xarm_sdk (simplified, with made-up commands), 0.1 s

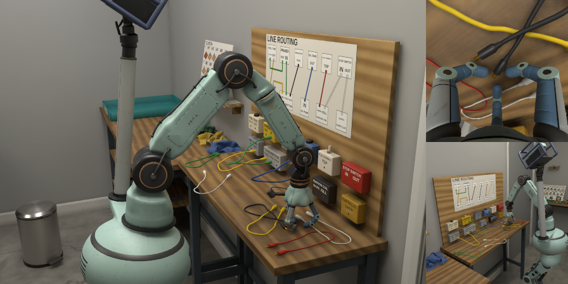R 429 -84 1, 0 0 -100, 87 49 0, 33, tips 0 -24 132, 21 12 133, -21 12 133. Base. Camera -280 -1251 714, 32 90 -29, 94 -35 -2
arm.set_servo_cartesian([428.6, -84.3, 0.5, -179.8, 0.0, 119.7])
arm.set_gripper_position(197)
arm.move_thumb(0.0, -24.4, 132.4)
arm.move_index(21.3, 11.9, 132.9)
arm.move_middle(-21.1, 12.5, 132.8)
base.move(0.0, 0.0, 0.0)

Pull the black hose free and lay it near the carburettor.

arm.set_servo_cartesian([424.9, -77.0, 0.1, -179.9, 0.0, 119.7])
arm.set_gripper_position(196)
arm.move_thumb(0.0, -24.1, 133.2)
arm.move_index(21.4, 11.9, 132.9)
arm.move_middle(-21.2, 12.6, 132.7)
